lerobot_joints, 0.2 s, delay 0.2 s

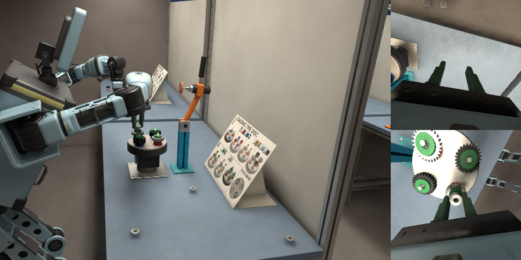R joints 134 2 -93 78 -74 91 144, 487 62 216, 0 1 -100, -92 -38 0, 29. L joints 132 63 -82 112 -76 106 -137, 445 327 254, 0 -1 -100, 13 99 -1, 48. Torso joints 390. Base. Camera 119 -1413 719, 39 86 -32, 92 -39 6
{"right_j1.pos": 133.7, "right_j2.pos": 1.6, "right_j3.pos": -92.5, "right_j4.pos": 78.5, "right_j5.pos": -74.1, "right_j6.pos": 90.8, "right_j7.pos": 144.3, "right_grip.pos": 26, "left_j1.pos": 132.5, "left_j2.pos": 63.4, "left_j3.pos": -82.5, "left_j4.pos": 111.7, "left_j5.pos": -76.0, "left_j6.pos": 105.9, "left_j7.pos": -136.7, "left_grip.pos": 44, "t1.pos": 390.5, "forward.pos": 0.0, "left.pos": 0.0, "turn_left.pos": 0.0}

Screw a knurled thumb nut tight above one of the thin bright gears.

{"right_j1.pos": 134.2, "right_j2.pos": 1.3, "right_j3.pos": -93.6, "right_j4.pos": 77.9, "right_j5.pos": -72.8, "right_j6.pos": 90.2, "right_j7.pos": 158.0, "right_grip.pos": 22, "left_j1.pos": 132.5, "left_j2.pos": 63.4, "left_j3.pos": -82.5, "left_j4.pos": 111.6, "left_j5.pos": -76.0, "left_j6.pos": 105.9, "left_j7.pos": -136.8, "left_grip.pos": 44, "t1.pos": 390.4, "forward.pos": 0.0, "left.pos": 0.0, "turn_left.pos": 0.0}
